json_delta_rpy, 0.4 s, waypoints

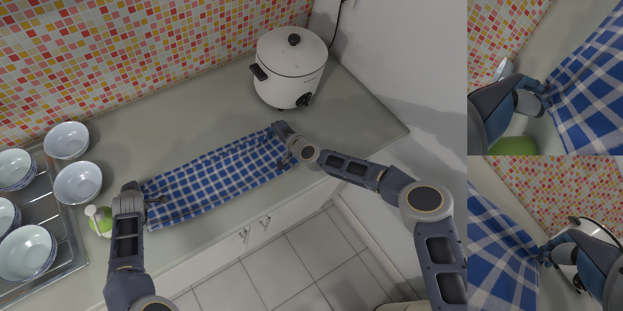R 942 -297 875, 52 0 -86, 86 0 52, 0, tips 11 41 104, 19 43 106, 3 42 106, -10 39 103. L 945 201 864, 1 -2 -100, -100 0 -1, 0, tips 14 -40 98, 17 -50 102, 4 -54 103, -10 -57 103. Camera 503 102 1759, 42 -23 -88, -49 -87 0

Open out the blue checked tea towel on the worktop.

{"right": {"position": {"x": 0.3, "y": 0.1, "z": 0.6}, "thumb": {"thumb_x": 8.7, "thumb_y": 40.0, "thumb_z": -28.1}, "index": {"index_x": -5.2, "index_y": -27.5, "index_z": -16.8}, "middle": {"middle_x": 1.5, "middle_y": -14.4, "middle_z": -8.5}, "ring": {"ring_x": 0.0, "ring_y": 0.3, "ring_z": 0.0}}, "left": {"position": {"x": 0.1, "y": -0.4, "z": 4.0}, "rotation": {"roll": -0.1, "pitch": 0.6, "yaw": 0.1}, "grip": 0.11, "thumb": {"thumb_x": -1.5, "thumb_y": 9.4, "thumb_z": 5.0}, "index": {"index_x": 0.0, "index_y": -1.6, "index_z": 1.6}, "middle": {"middle_x": -0.2, "middle_y": 0.7, "middle_z": 1.1}, "ring": {"ring_x": 0.0, "ring_y": 6.0, "ring_z": -0.5}}}
